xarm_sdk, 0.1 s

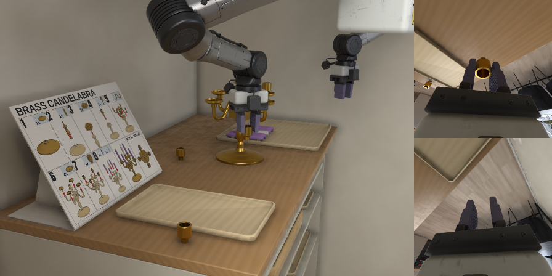R 315 -290 1049, 0 0 -100, -8 -100 0, 28. L 281 240 1021, 0 0 -100, -42 -91 0, 28. Base. Camera -547 1145 1321, 71 -65 -26, -67 -74 1
right.set_servo_cartesian([314.8, -289.6, 1048.9, -179.9, -0.2, -4.6])
right.set_gripper_position(252)
left.set_servo_cartesian([281.4, 239.6, 1020.9, -180.0, 0.2, -24.6])
left.set_gripper_position(257)
base.move(0.0, 0.0, 0.0)

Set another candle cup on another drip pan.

right.set_servo_cartesian([314.7, -289.6, 1049.1, -179.9, -0.2, -4.7])
left.set_servo_cartesian([304.2, 218.8, 1041.9, -180.2, -0.3, -2.6])
left.set_gripper_position(13)
base.move(0.0, 0.1, 0.0)
